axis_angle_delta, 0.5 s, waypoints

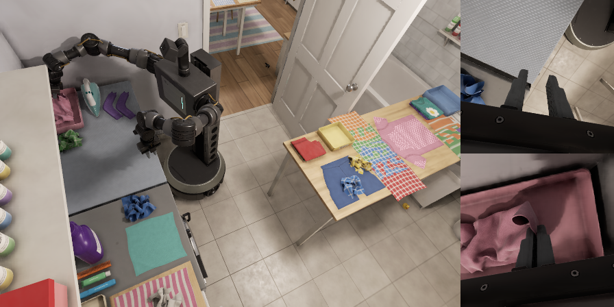R 617 -639 943, 28 -24 -93, -35 -93 13, 3. L 437 174 1003, 0 0 -100, -100 8 0, 28. Base. Camera 775 970 2238, -45 -34 -83, -71 70 9

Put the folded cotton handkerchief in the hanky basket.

right position: -1.4 -4.1 -3.3; rotation: -0.94 0.35 0.01 2.3; gripper: 0.2
left position: 0.0 0.0 0.0
base: 0.0 0.0 0.0
